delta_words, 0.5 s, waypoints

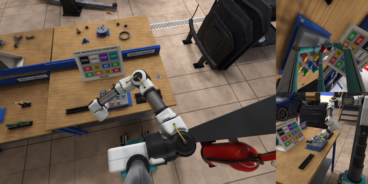R -286 1054 405, -14 74 66, -14 -67 73, 20, tips 0 -11 196, 19 5 198, -18 4 198. Base. Camera 1138, 0 91 41, 100 0 0

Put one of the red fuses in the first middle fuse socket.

R left 2 down 10 away 2 close 15t500500500i485497496m515497496 B501500500
